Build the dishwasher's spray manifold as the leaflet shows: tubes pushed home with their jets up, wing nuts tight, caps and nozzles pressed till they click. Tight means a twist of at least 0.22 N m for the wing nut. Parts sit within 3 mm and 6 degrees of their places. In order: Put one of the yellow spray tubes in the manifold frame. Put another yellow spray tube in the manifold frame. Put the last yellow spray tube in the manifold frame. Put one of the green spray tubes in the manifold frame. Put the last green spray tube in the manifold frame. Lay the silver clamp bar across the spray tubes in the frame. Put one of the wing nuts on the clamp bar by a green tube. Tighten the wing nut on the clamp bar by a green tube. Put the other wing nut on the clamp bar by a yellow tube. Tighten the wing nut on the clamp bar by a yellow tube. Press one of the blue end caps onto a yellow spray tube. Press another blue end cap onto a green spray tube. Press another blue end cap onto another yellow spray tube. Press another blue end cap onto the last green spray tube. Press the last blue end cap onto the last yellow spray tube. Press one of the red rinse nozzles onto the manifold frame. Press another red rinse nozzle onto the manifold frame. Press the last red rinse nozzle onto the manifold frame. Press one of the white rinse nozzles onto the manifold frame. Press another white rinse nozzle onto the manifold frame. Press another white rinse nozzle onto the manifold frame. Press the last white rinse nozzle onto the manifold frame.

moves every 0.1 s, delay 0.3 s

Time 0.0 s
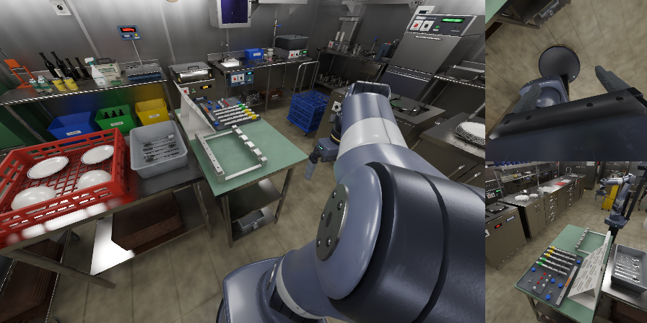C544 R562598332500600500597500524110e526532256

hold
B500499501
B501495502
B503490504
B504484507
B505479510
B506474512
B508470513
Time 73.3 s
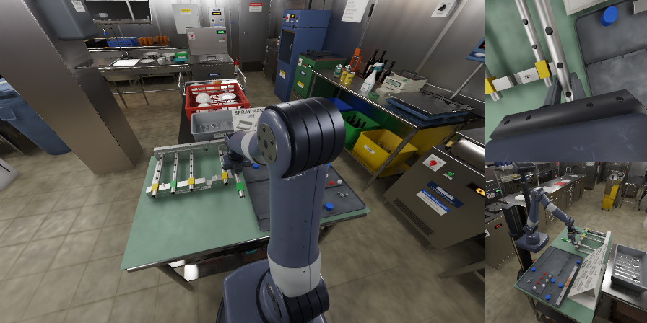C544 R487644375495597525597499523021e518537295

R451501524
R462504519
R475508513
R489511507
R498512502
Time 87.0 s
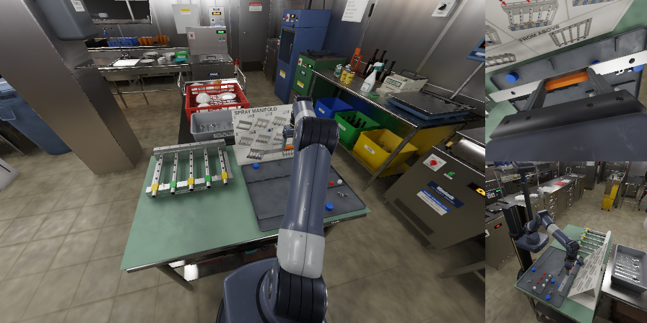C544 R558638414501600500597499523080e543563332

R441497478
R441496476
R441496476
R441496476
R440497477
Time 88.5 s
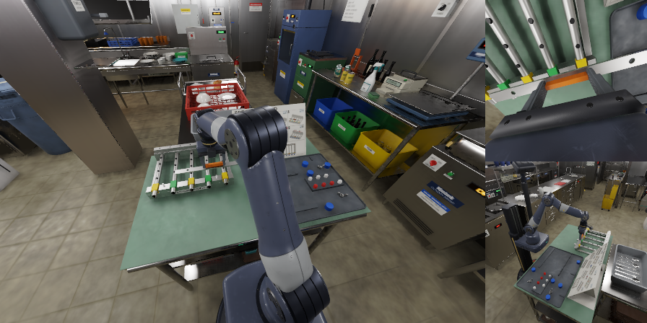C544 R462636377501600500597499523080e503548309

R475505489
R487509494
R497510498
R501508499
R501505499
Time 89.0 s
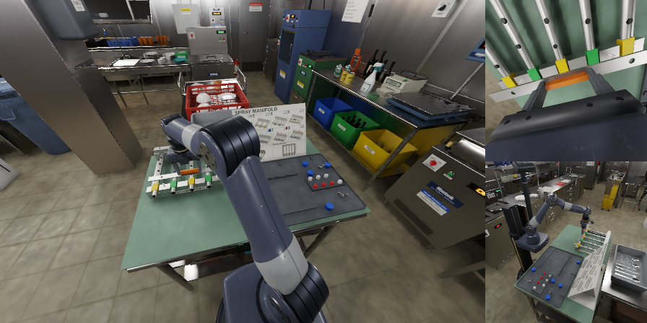C544 R439637367501600500597499523080e492552308

R501503499
R501503500
R502501500
hold
hold
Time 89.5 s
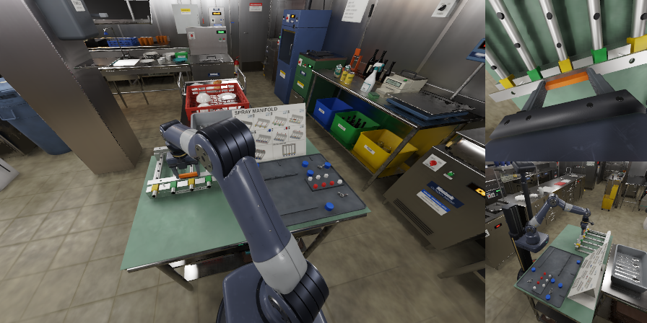C544 R437642367501600500597500523080e491553309

hold
hold
hold
R502498499
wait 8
R502498499
R502500499
R502502500
R502502500
R502502499
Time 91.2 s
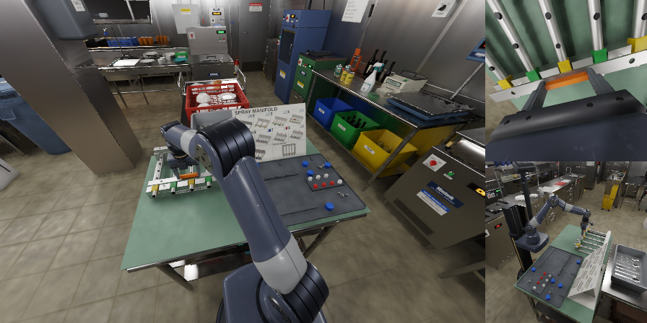C544 R438643367501600500597500523080e491553309

R502501499
R501501499
R501501499
R501501499
R502502499
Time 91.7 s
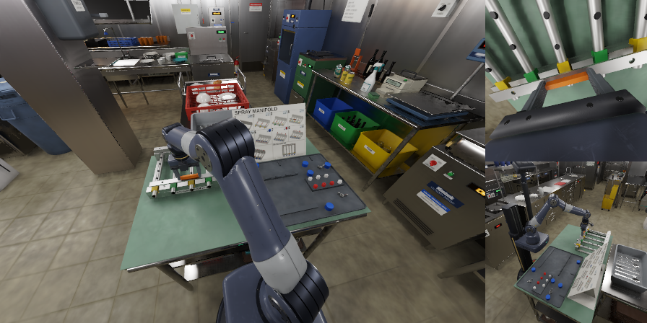C544 R438645367501600500597500523080e490554309

R502503499
R501503499
R501502499
R501502499
R501503499
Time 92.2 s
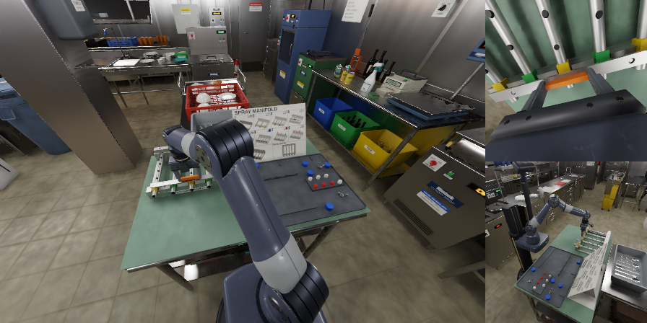C544 R438647367501600500597500523080e490554310

R501503499
R502502499
hold
hold
R501498499
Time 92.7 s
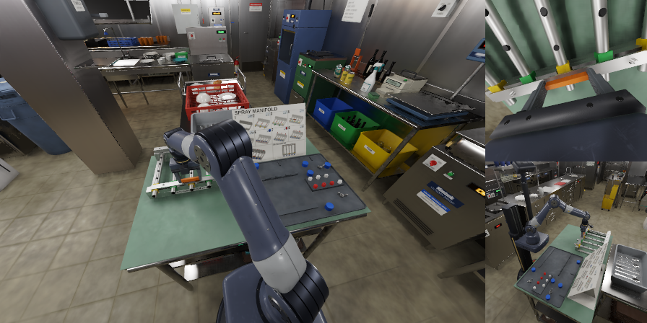C544 R438650367501600500597500523080e489555310

hold
hold
hold
R501499499500500500514
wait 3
R502499500
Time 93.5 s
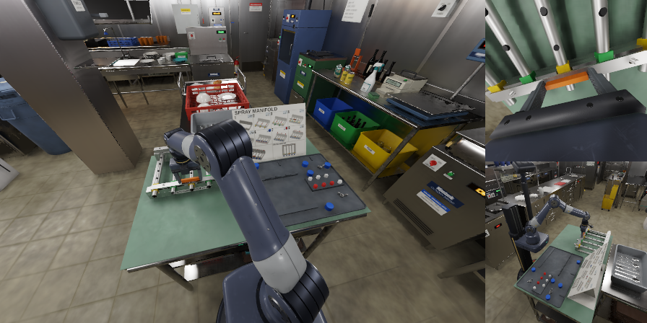C544 R438650367500600500597500523084e489555310

R502492500
R502482500501500501462
R506475499
R512473499500501500500
R522480498
R534490497500503500500
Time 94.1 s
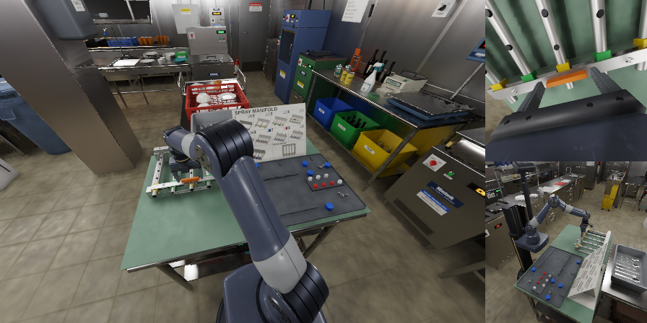C544 R438647367500600500597500523089e490554309

R548497496500504500500
R556501496500505500500
R561503496500505500500
R563503496500505500500
R563502496500505499500
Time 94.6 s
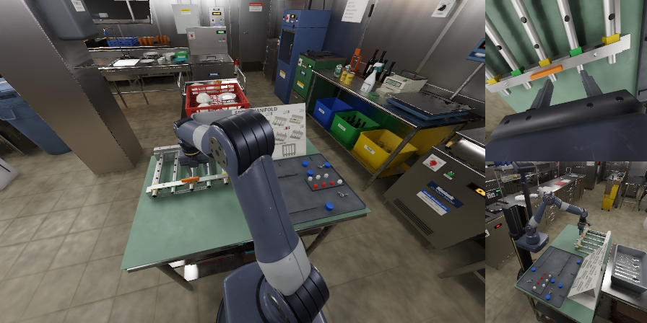C544 R449639366500600500598500520056e500546305

R564502497500505499500
R565502497500506500500
R564501496500506500500
R563501496500505499500
R563502496500505499500
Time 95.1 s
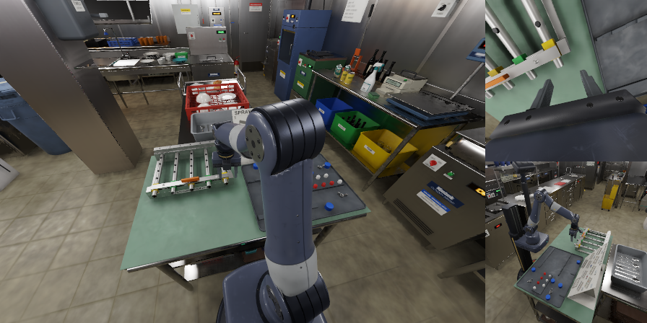C544 R486641365500600500600500510056e516539298

R565503496500505499500
R564503496500505499500
R564503496500506499500
R565503496499506499500
R565503497499505499500
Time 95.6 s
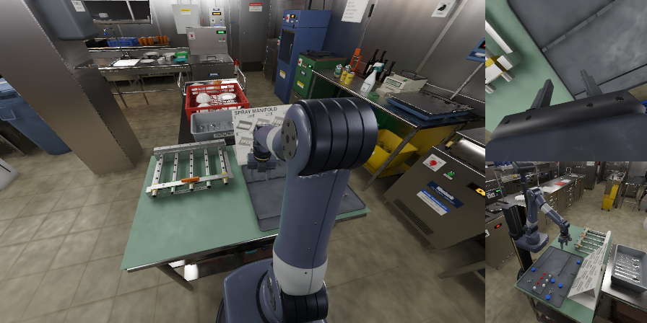C544 R516642364499600500600501500056e528536294

R565503498500505499500
R566503497500505499500
R564502497500505499500
R564502497500505499500
R563502497500506499500
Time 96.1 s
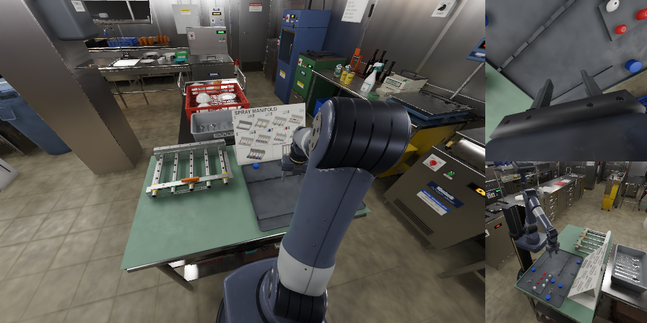C544 R554644362499600500599501489056e538537295

R565503496500506499500
R565504496500505499500
R560504497500505500500
R553504498500504499500
R542508498500503499500
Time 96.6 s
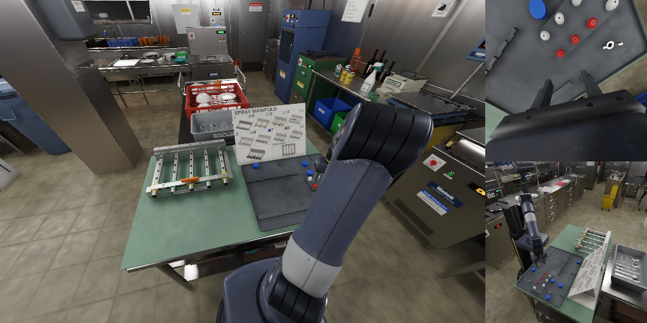C544 R589645361500600500598500479056e552541300

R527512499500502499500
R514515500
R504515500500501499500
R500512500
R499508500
